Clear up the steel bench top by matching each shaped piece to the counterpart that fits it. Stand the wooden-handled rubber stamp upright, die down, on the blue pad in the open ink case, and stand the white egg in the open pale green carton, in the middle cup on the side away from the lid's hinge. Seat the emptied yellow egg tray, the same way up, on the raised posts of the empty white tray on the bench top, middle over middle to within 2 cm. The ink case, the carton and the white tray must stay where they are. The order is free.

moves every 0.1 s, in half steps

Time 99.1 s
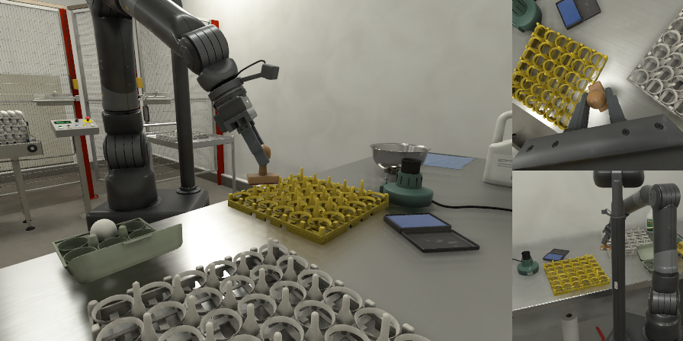C514 R505532390547588496490501400030e410439454

R620498508499502499500
R618498510
R618500510500504500500
R618500510
R620500508499502499500
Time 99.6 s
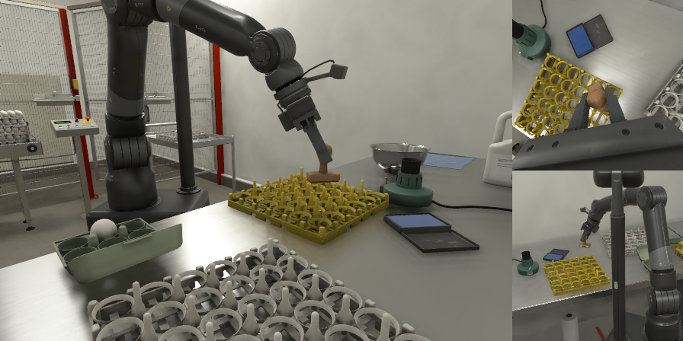C514 R535532392547588495488501401030e426446442

R620500508499502499500
R620500508e581546471
R619500507499504499500e585552475
R619500507
R616508510
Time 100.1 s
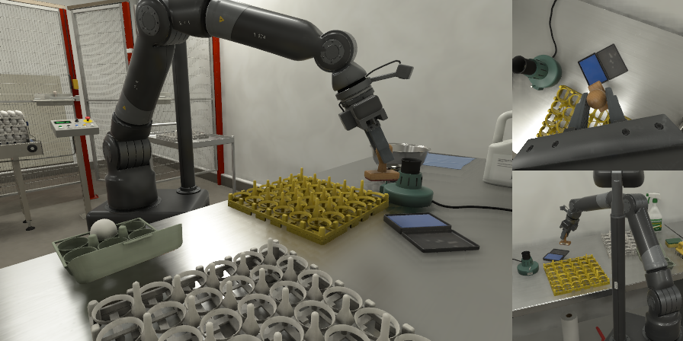C514 R569532395548588494486500401030e447458435

R609520508499502499500
R590542505
R569564505500502500500e568558504
R541584501e549544504
R521590503e535530509
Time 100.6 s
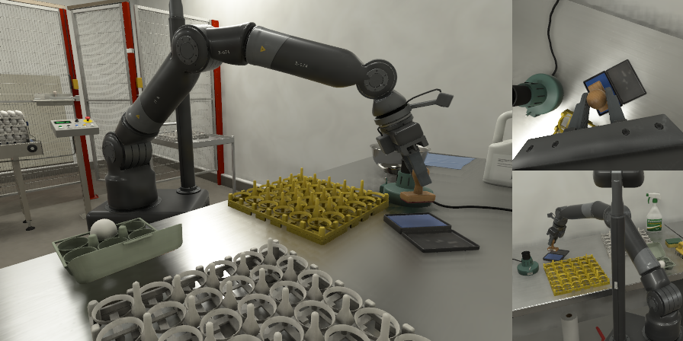C514 R587546396547588493485500401030e467474435

R504576499e520518504
R500552500e511512501
R497528500
R497516500
R497514500
hold
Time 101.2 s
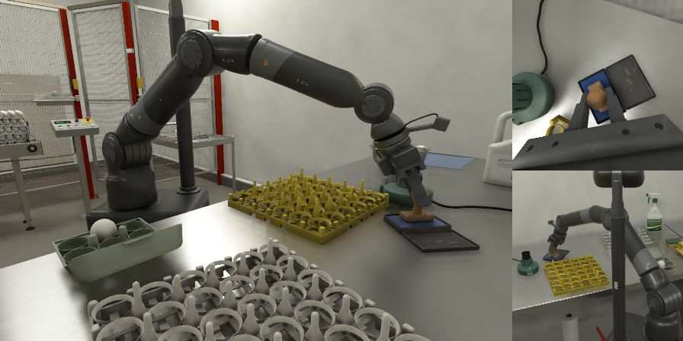C514 R587555396548587493485500401030e470476435

hold
R497514500501500501527
hold
hold
hold
hold
